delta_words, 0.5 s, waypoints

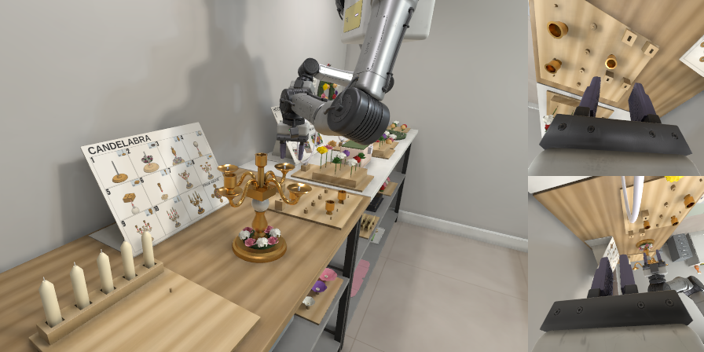R 138 172 1323, -29 82 -49, 85 0 -52, 15. L 98 286 990, 0 100 0, -97 0 25, 46. Base. Camera 473, 1 34 94, 100 -2 0

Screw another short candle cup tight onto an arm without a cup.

R right 0 L right 16 down 115 away 15 tipaway 0 B500500500
